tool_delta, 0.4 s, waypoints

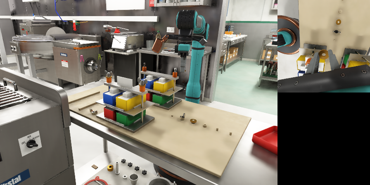R 216 226 955, 0 100 0, -30 0 -95, 27. Base. Camera 465, 0 34 94, 100 -1 0

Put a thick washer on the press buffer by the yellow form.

R439437487500499500473
